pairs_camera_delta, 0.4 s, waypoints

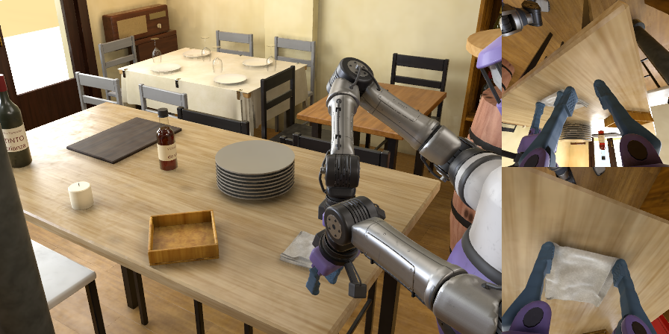R 197 196 1160, 3 90 44, -52 39 -76, 96. L 140 222 997, -12 64 76, -82 37 -45, 30. Camera 711, -3 -90 -44

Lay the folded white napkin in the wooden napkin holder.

R: position x=-25 y=-55 z=-12 rotation rx=-0.2 ry=-0.5 rz=-0.1 grip=+1 | L: position x=+0 y=+0 z=+0
